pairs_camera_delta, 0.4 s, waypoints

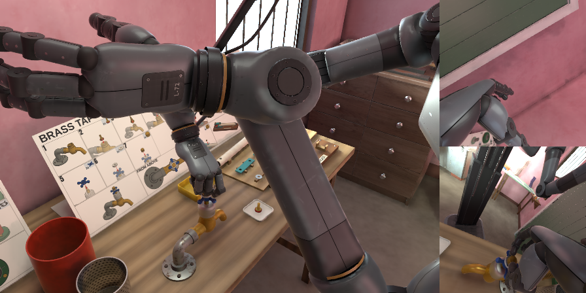R -31 109 832, -2 84 54, 55 46 -70, 5, tips 17 30 107, 25 58 109, 6 45 63, -13 42 57. L -156 -104 330, -86 -41 31, 49 -46 74, 96, tips 17 13 122, 29 -106 123, 6 -107 125, -18 -107 121. Base. Camera 721, 0 -84 -55

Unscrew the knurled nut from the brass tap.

R: position x=+1 y=+3 z=+0 rotation rx=+1.0 ry=-13.9 rz=-9.7 grip=+3 thumb thumb_x=+0 thumb_y=-2 thumb_z=+0 index index_x=+0 index_y=+1 index_z=+0 middle middle_x=+0 middle_y=+0 middle_z=+1 ring ring_x=+0 ring_y=-1 ring_z=+1 | L: position x=-1 y=+1 z=+0 rotation rx=+0.1 ry=+0.1 rz=+0.0
